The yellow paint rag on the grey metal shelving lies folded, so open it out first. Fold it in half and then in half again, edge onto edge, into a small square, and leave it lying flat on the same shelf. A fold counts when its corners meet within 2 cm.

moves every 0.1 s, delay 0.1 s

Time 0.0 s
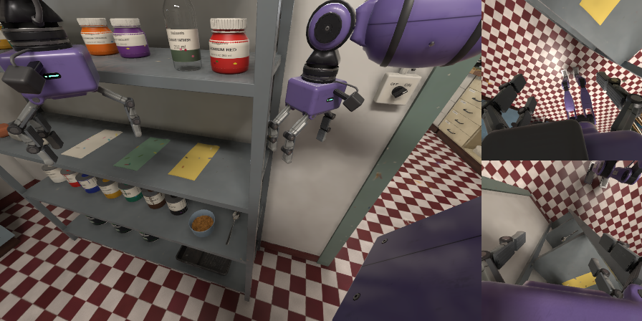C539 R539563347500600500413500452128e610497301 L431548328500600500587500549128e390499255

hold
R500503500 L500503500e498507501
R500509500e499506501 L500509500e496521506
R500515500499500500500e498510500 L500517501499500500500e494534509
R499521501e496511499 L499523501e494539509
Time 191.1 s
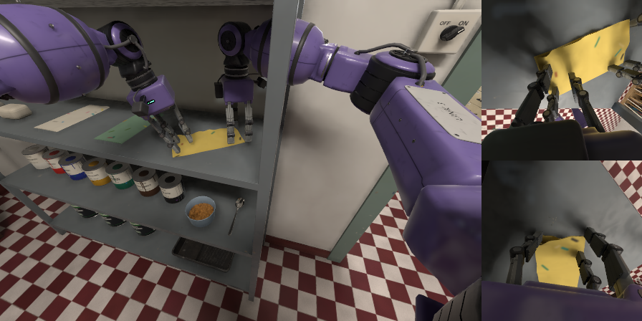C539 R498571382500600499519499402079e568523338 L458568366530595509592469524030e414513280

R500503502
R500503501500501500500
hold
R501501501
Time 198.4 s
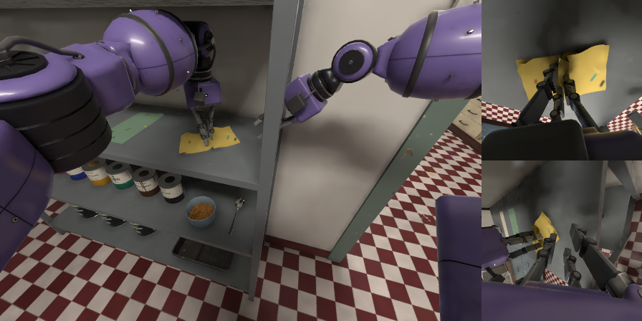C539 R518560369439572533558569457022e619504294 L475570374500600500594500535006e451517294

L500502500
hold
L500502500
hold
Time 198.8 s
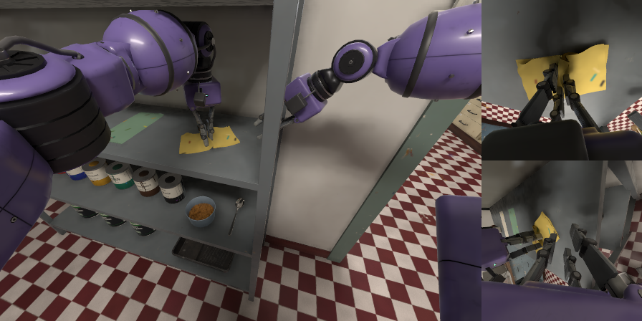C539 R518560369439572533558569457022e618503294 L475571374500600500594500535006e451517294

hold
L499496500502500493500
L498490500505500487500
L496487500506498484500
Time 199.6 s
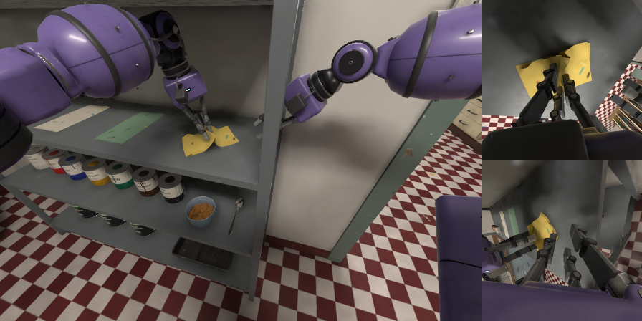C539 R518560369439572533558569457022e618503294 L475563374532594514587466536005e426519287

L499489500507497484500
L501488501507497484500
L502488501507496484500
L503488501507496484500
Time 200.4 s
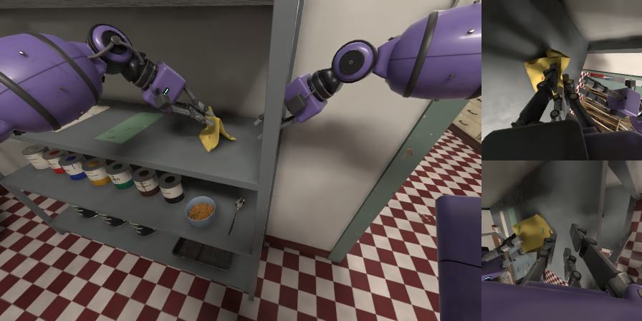C539 R518560369439572533558569457022e619503294 L476553375566565538557424531005e405533276

L503495501508497485500
L502497501509497485500
L502498501509497485500e489527487
L501498501508497486500
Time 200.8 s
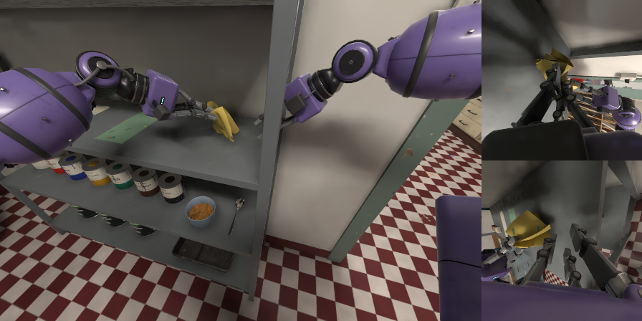C539 R518560369439572533558569457022e619503294 L477551376576543549537410523000e399544270

L501498501507497488500
L501500501505499493500
hold
L500500500500500499500
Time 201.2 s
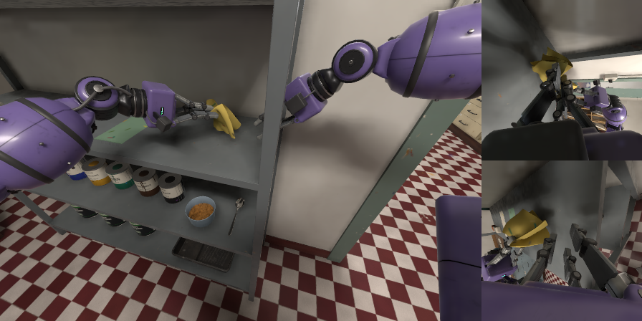C539 R518560369439572533558569457022e619503294 L478550376579531553526405517000e398552267

hold
hold
hold
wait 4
L498505498504500495500
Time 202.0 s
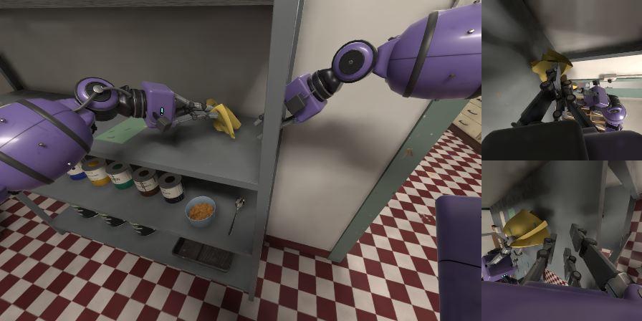C539 R518560369439572533558569457022e619503294 L477551376579531553526405517000e398552267

L494510496507500489500
L490516494506500490500
L489516493504500494500
L489516492501500498500
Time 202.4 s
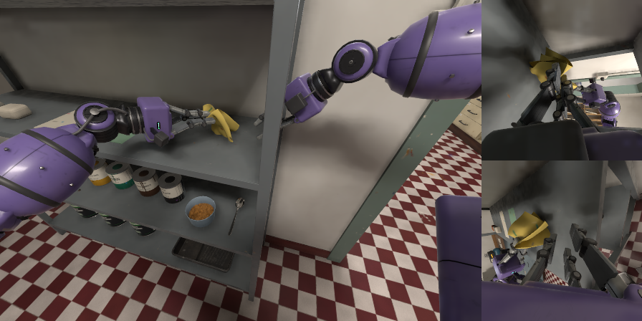C539 R518560369439572533558569457022e619503294 L474556373582516555514401509000e398565261

L490516492499500501500
L493509495
hold
L500500500
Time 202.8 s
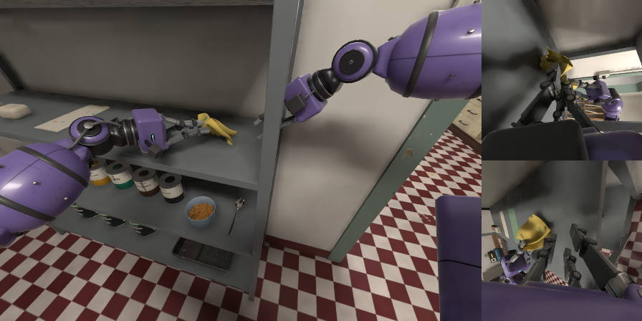C539 R518560369439572533558569457022e619503294 L471560371582517555514402510000e396568259

hold
hold
L494499497
L489498493501500499500
R500500500 L486498491
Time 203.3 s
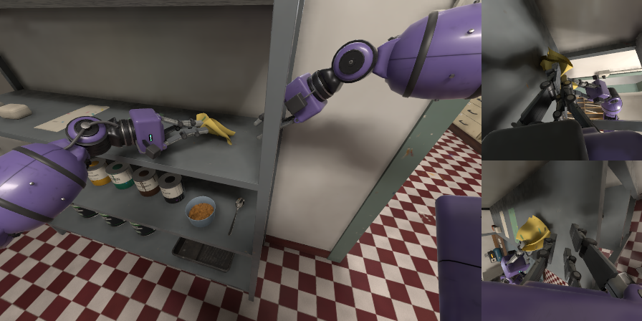C539 R518560369439572533558569457022e619503294 L468560370582517555514401509000e395568257

L487499491
L487499491
L489502491499500501500
L493501495
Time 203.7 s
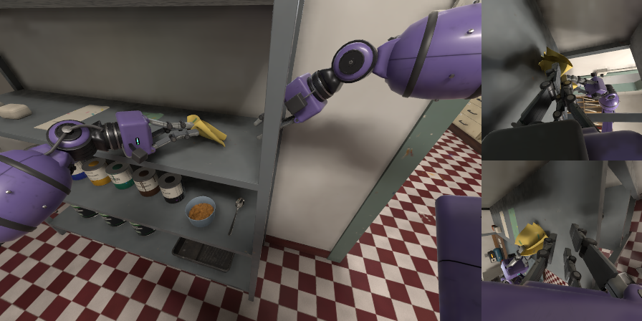C539 R518560369439572533558569457022e619503294 L463560366582517555514401510000e392568252

L497500499
hold
hold
L502488501503500495500
L505478503506500491500
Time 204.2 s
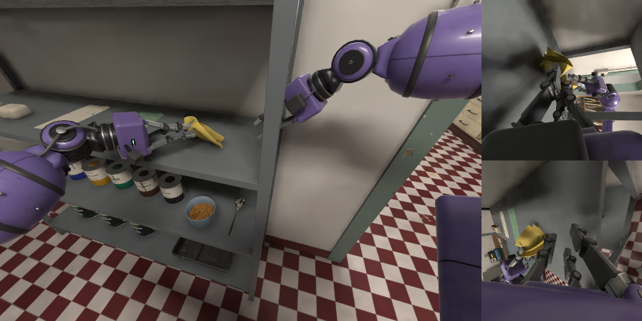C539 R518560369439572533558569457022e619503294 L462559366582517555514401509000e392569252

L510480507506500491500
L516485511506500491500
L520492514505500492500
L522499515504500494500
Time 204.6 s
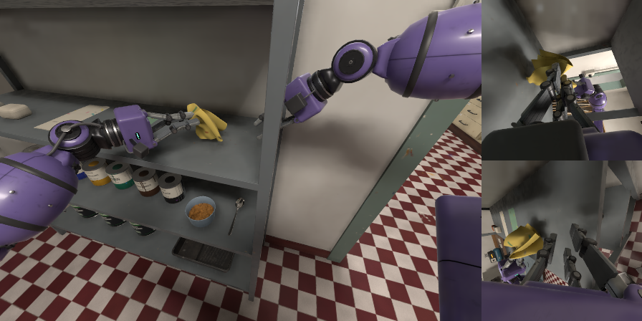C539 R518560369439572533558569457022e619503294 L468551369583500556500400500000e399575257

L521502515504499495500e519511513
L519503512503499496500
L511502507
L503500502501500499500
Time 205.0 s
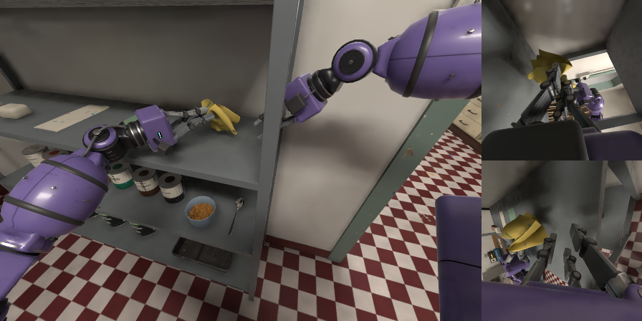C539 R518560369439572533558569457022e619503294 L476552375583492556493400495000e406579261

hold
hold
L500500500
hold
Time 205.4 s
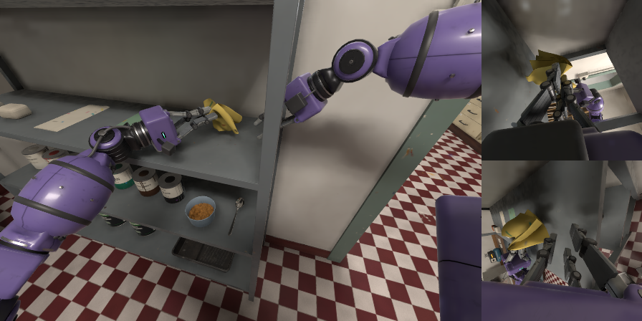C539 R518560369439572533558569457022e619503294 L476552375583491556493400495000e407579261

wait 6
R502500499 L502500500
R512497497499500498500 L512499499499504501500
R523493493498500496500e507498485 L524498497498508503500
R532490490497500494500 L531496497498510503500
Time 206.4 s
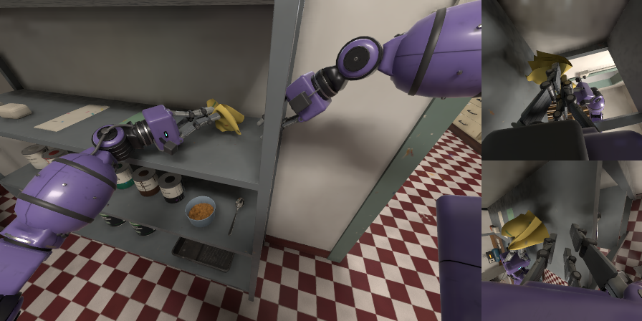C539 R523558367441574532560567456022e620502290 L482551374586494551495400496000e408577264

R538489488496500493500 L533497497498510503500
R541490490495500492500 L533497496498510503500
R542490491494499491500 L533498496498510504500
R543490493494499490500 L532499497499508503500
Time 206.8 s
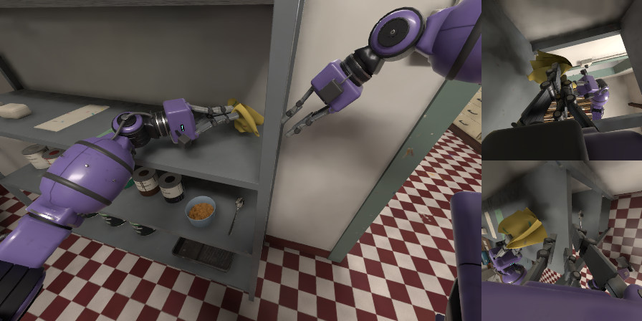C539 R541553363450583526567556452022e624500280 L496550373593499537499400500000e415572272

R543491494494500489500 L532499498499507502500
R542491493494500489500 L532500498499506502500
R540491494495500489500 L532499498500505502500
R533493496496500491500 L532500498500504502500
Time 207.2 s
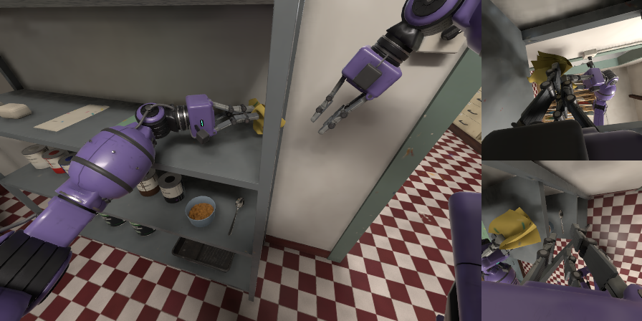C539 R559549360464591519575541448022e624498275 L510550372596502528502400500000e422569278

R524495497496500493500 L532500498499504502500
R513497498 L531502499499504502500
L529506500499503503500
L523515501499502506500
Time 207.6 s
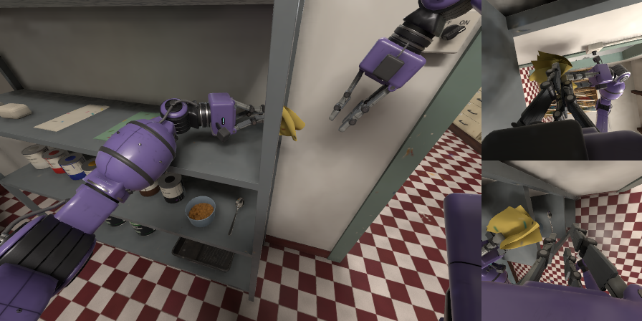C539 R566548359469594516577535447022e624497275 L525552371597507521507400502000e430567283

L515522501498501509500
L506525501498500511500
L501523501498500510500e497489503
L499514501498500506500
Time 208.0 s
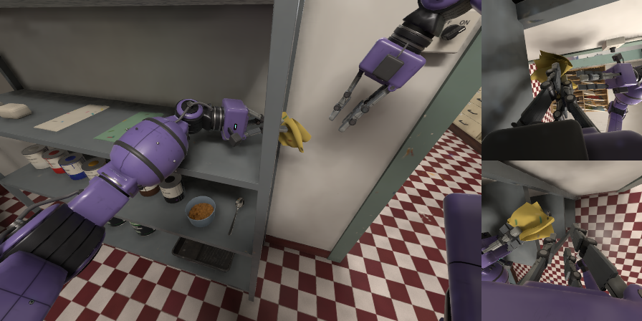C539 R566548359469594516577535447022e624497275 L528561372596521520520402504000e432563285

L499505500
hold
hold
hold
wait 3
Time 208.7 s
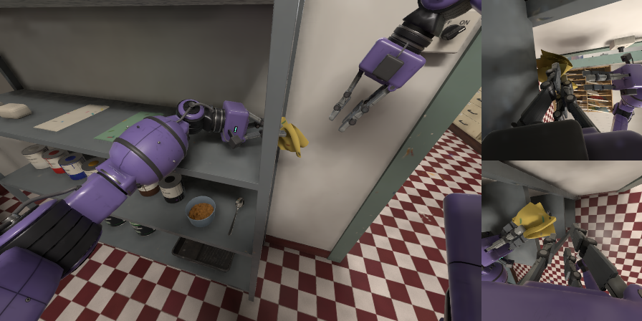C539 R566548359469594516577535447022e624497275 L528562372595523520522403505000e431562285

hold
L497505499499500506500
L493510498498500512500
L487509498498500512500
L482507497498500510500
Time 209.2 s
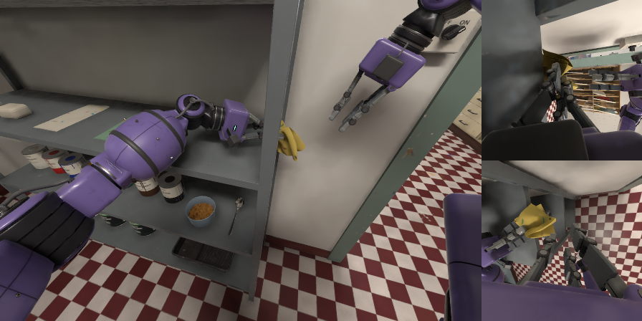C539 R566548359469594516577535447022e624497275 L525565371592535520534406507000e428557286

L479505495498500508500
L478503495498500506500
L478502495499500504500
L479501496499500503500
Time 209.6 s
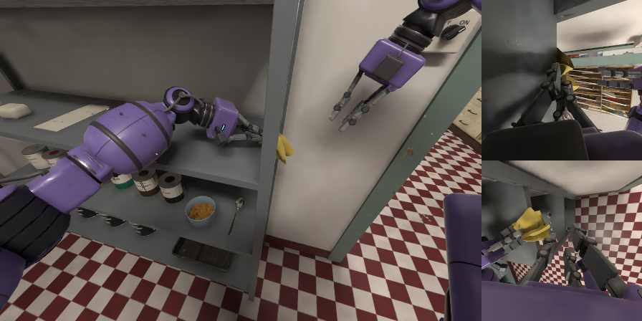C539 R566548359469594516577535447022e624497275 L516567369588544519543410509000e422553284

L478501496
L478500495500501502500
L478500495
L478500495500500501500
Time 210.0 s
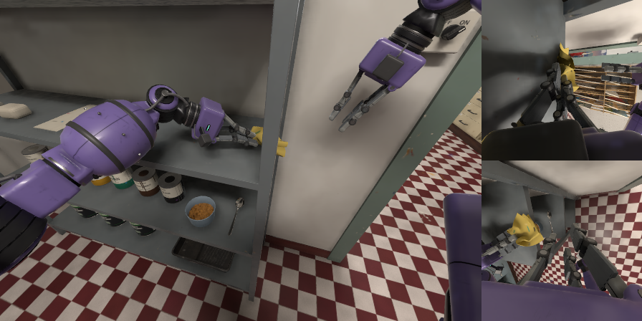C539 R566548359469594516577535447022e624497275 L506567367586547519546411509000e416553281

L478501495499500502500
L478501496
L478501496499501502500
L478501495499500503500
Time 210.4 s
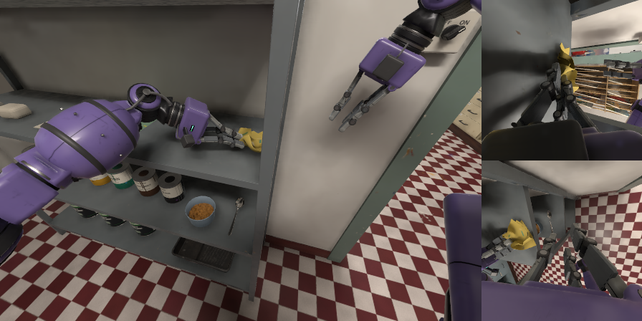C539 R566548359469594516577535447022e624497275 L496568365585549518548413510000e411552277

L479500495499500504500e488491493
R500500500 L481501496499500504500e490491494
L489501498
hold
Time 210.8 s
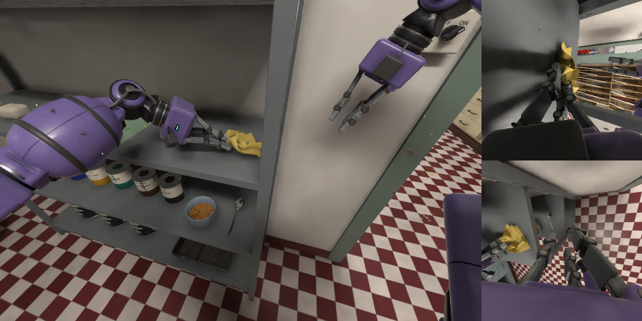C539 R566548359469594516577535447022e624497275 L488568363583553518552415511000e406550275

hold
hold
L494501498501500498500
L487501497501500496500
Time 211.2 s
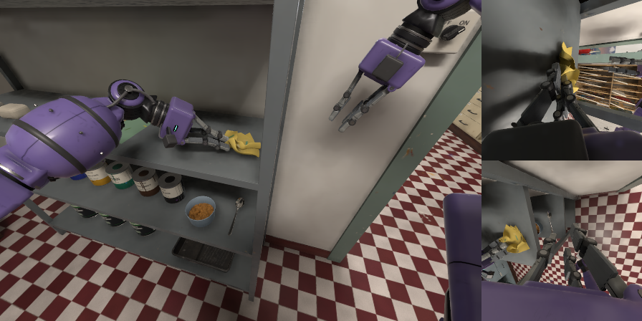C539 R565548359469594516577535447022e624497275 L488568363583552518551415510000e406551274

L484502497501500495500
L486501498501500496510
L491501498500500498508
L495500499500500499511
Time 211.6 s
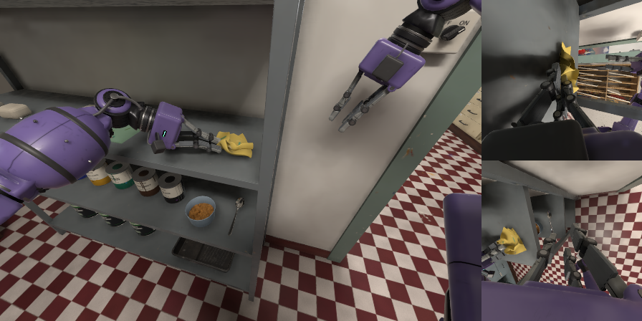C539 R566548359469594516577535447022e624497275 L482568362586547519546412510000e403554271

L496500499
L496500499500500500515
L497499499
L498499499
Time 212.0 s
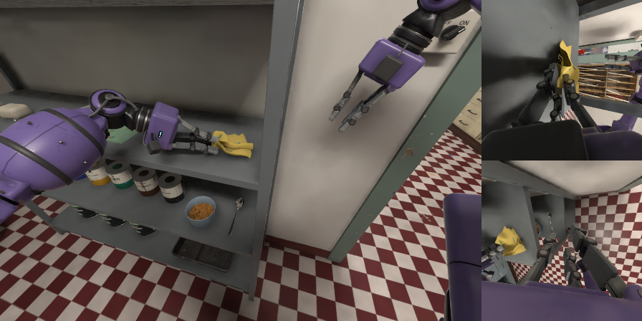C539 R565548359469594516577535447022e624497275 L480568362586547519546412509014e402554270

hold
hold
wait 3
L490495498
L481489496499500500500
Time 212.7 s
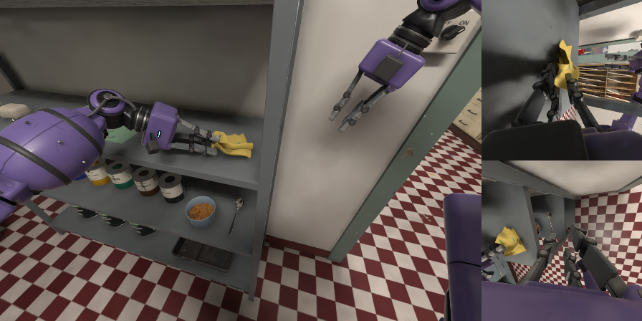C539 R565548359469594516577535447022e624497275 L480568361586547519546412509016e401554270

L482488498495497501500
L490490500490495502497
L496491501487493502500
L499492502486492502496
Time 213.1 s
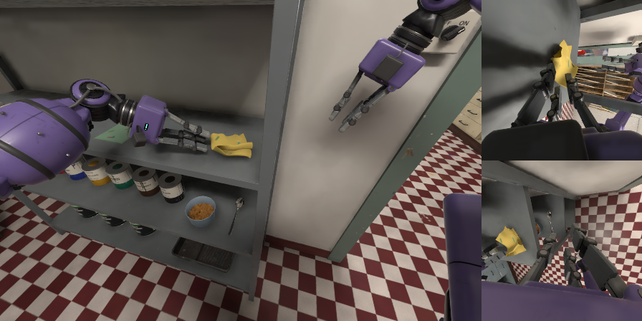C539 R566548359469594516577535447022e624497275 L473563361584550519547414521016e399548270

R500500500 L499492502486492502500
L499492502486492502497
L499492502486492502500
L499493502485492502500
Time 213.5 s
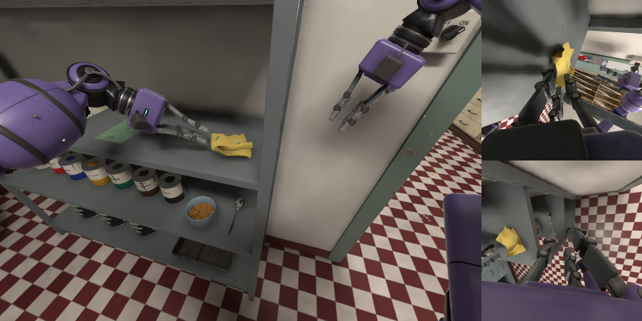C539 R566548359469594516577535447022e624497275 L473560362581557517545423545010e401541272

L499492502485492502500
L499492502486492503500
L501493502486491503500
L503495502487491502503e506484505
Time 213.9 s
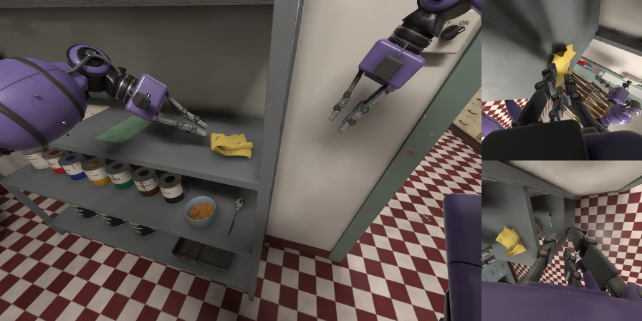C539 R566548359469594516577534447022e624497275 L472556362576564513539439569010e404534275

L504497502487490502503
L506499502488489502503
L508501501488489501503
L508500501488488501497
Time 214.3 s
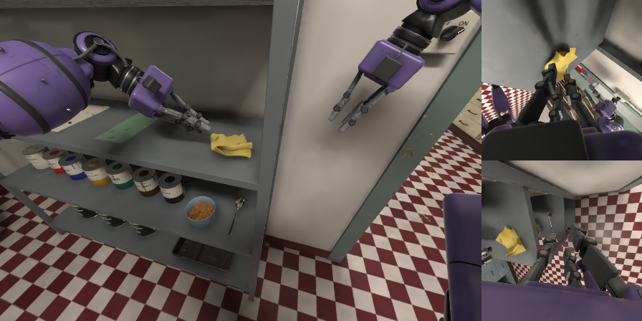C539 R566548359469594516577534447022e624497275 L475556363573567513530452583013e406529276

L507500501488488502500
L507499502488489502500
L508500502488489501500
L508500501489489501500
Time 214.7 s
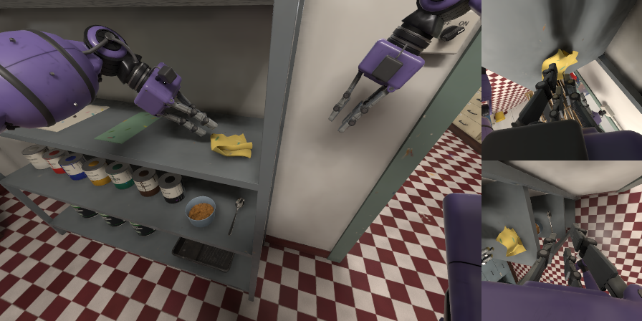C539 R566548359469594516577535447022e624497275 L478556364569571512515470594008e408526278

L506500501490490502500
L505500501491492502500
L504500501495495501500
L501500500498498500500
